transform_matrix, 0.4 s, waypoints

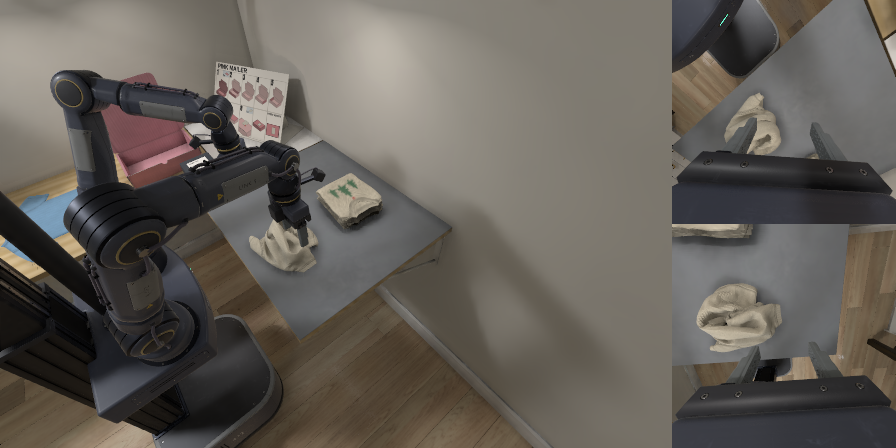R 443 -210 984, -1 0 -100, 0 -100 0, 69. L 427 58 994, 0 1 -100, 69 72 0, 77. Base. Camera 225 -729 1582, 38 57 -73, 79 -61 -7
right matrix: 1.000 0.000 -0.007 0.443 0.000 -1.000 0.003 -0.210 -0.007 -0.003 -1.000 0.984; gripper: 0.069
left matrix: -0.723 0.691 -0.002 0.427 0.691 0.723 0.006 0.058 0.005 0.003 -1.000 0.994; gripper: 0.077
base: 0.000 0.000 0.000

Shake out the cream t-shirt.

right matrix: 1.000 0.001 -0.005 0.455 0.001 -1.000 0.005 -0.211 -0.005 -0.005 -1.000 0.954; gripper: 0.057
left matrix: -0.509 0.861 -0.002 0.409 0.861 0.509 0.000 0.032 0.001 -0.002 -1.000 0.963; gripper: 0.068
